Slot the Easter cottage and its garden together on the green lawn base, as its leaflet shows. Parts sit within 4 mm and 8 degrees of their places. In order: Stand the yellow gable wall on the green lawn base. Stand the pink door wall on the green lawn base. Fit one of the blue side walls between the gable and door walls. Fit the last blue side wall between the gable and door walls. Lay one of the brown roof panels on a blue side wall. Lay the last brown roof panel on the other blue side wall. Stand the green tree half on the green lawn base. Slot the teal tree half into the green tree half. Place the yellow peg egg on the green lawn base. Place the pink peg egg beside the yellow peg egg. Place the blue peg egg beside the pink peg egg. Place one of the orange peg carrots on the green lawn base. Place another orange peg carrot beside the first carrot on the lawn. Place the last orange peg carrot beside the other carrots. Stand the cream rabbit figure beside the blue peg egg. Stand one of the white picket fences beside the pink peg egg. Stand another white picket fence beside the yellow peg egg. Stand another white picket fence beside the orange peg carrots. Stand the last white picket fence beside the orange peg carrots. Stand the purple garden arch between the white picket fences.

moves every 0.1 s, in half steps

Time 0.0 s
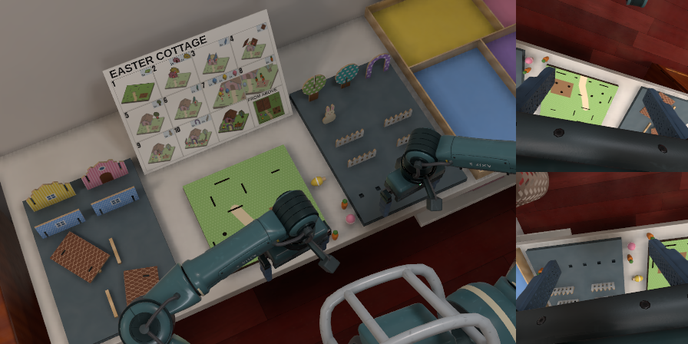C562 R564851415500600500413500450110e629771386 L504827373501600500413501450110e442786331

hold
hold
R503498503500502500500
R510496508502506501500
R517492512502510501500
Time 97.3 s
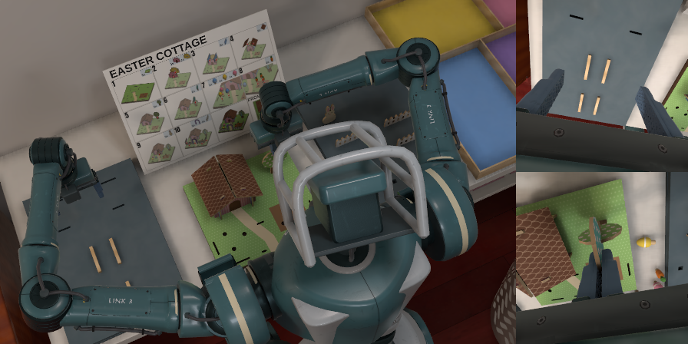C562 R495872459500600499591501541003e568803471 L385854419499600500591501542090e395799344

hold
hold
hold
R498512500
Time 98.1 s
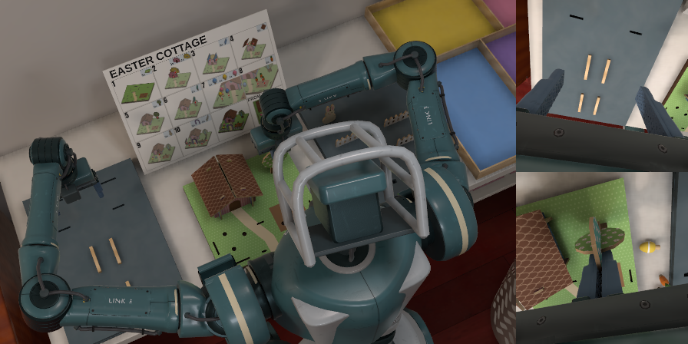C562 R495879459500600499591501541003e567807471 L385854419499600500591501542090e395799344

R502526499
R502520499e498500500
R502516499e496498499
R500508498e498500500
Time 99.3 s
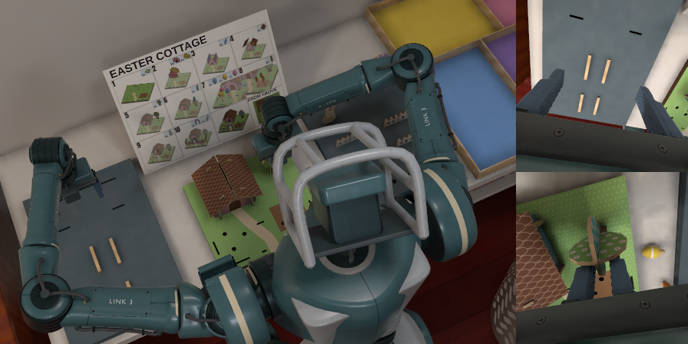C562 R495884459500600499591500541018e567809471 L385854419499600500591501542090e395799344

R500484500
R500468500 L500500500
R500452500
R500446500
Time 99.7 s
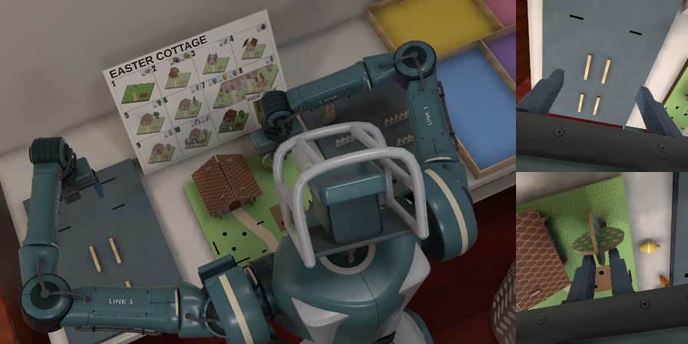C562 R495878458500600499591500541018e568805471 L385854419499600500591501542090e395799345

R498458500
R498472500
R498476501
R500476502502500500500
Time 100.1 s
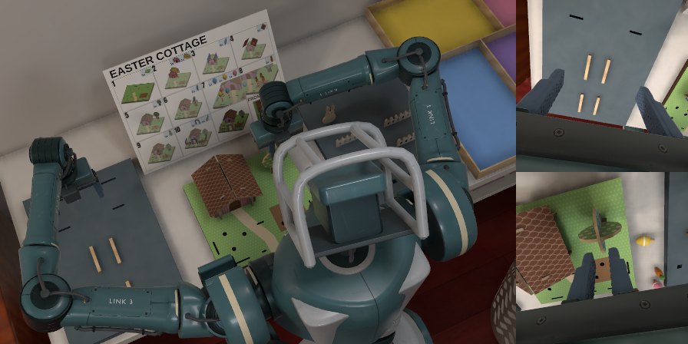C562 R495870458500600499591500541018e568802470 L385854419499600500591501542090e395799345

R500486500
hold
hold
B499501500
B491505500
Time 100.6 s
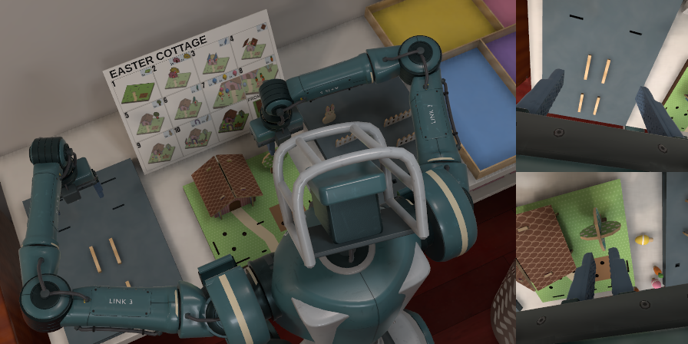C562 R495868458500600500591500541018e568801470 L385854419499600500591501542090e395799344

B478511500
B466518499
B459522499
B460522499
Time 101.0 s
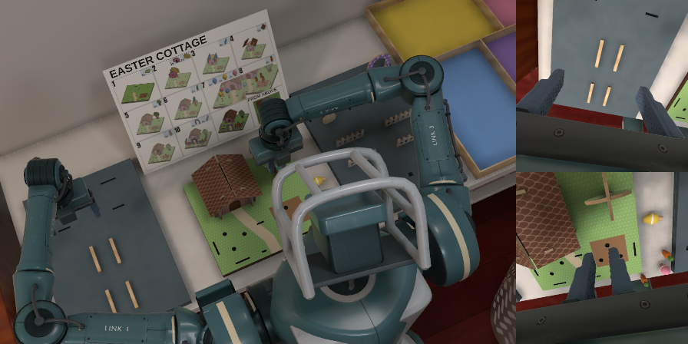C562 R494868444500600500591500541018e567801455 L384854404499600500591501542090e394799330

B468517499
B482510500
L501500504500500500500
hold
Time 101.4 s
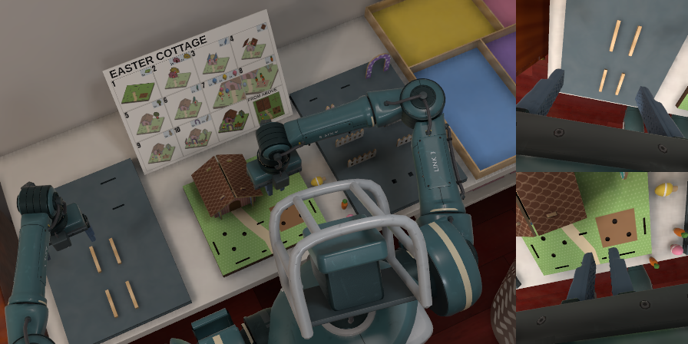C562 R494868432500600500591500541018e567801444 L384854393499600501591501542090e393800319

hold
hold
hold
hold
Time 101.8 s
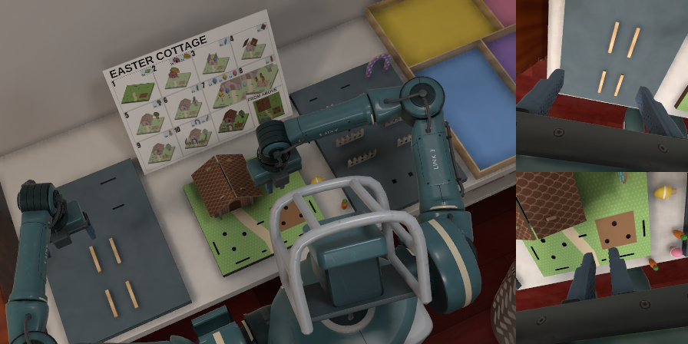C562 R493868434500600500591500541018e567801445 L384854394499600501591501542090e393800320

hold
R511502507500488500523
R519506515500474500500
R527512523500460500500
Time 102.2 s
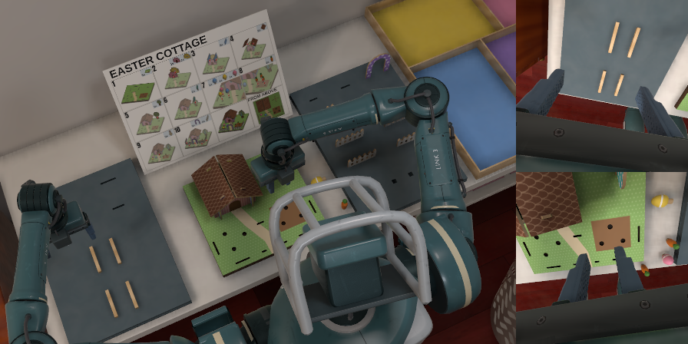C562 R495869435500600500587500549031e569802445 L384854394499600501591501542090e393800320

R532516529500450500500
R534516529500446500500
R532516529500444500500
R532516529500444500500
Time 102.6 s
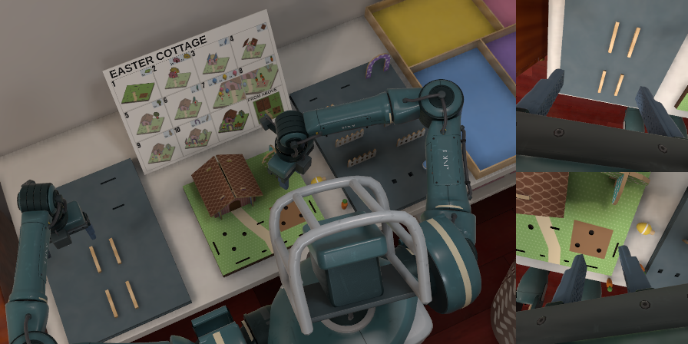C562 R502872441500600500561500580041e577805446 L384854394499600501591501542090e393800319

R531516526500444500500
R531518524500444500500
R531518522500444500500
R529520524500446500500e528504497
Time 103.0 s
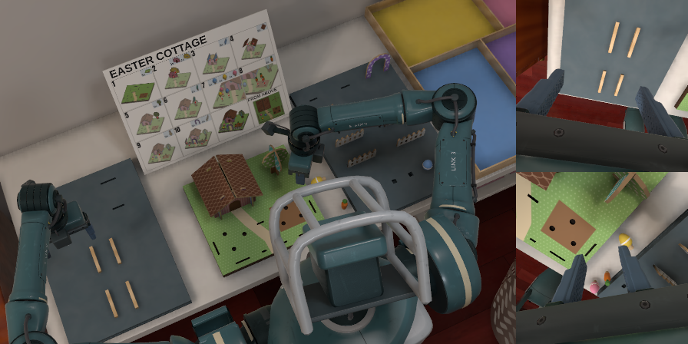C562 R510877447500600499517501599041e584809446 L384854394499600501591501542090e393800319

R528522528502444500500
R526524527502444500500
R529530526500444498500
R527538523500446500500
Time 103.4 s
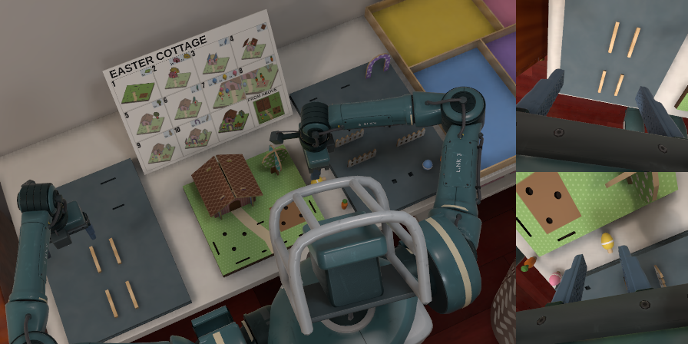C562 R516883453500600500475500597041e589811445 L384854394499600501591501542090e393800319

R524544520500452500500
R516544512500470500500
R505540505
R500524500
